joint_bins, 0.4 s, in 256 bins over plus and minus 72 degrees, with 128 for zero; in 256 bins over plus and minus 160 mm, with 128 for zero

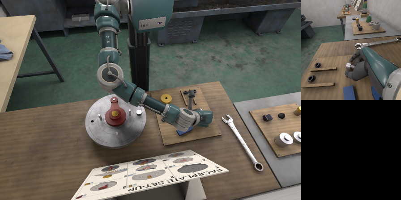R joints 67 14 -91 64 126 -51 -25, 496 156 16, -58 29 -76, 44 90 0, 21, tips 15 22 124, 15 72 125, 6 43 74, -10 40 65, -22 39 59. Torso joints 749. Base. Camera 840 -230 734, -55 19 -82, 30 95 2

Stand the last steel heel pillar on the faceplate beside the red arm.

144 131 108 151 104 152 150 57 128 128 128 128 128 128 128 128 128 128 128 129 128 128 128 128 128 128 128
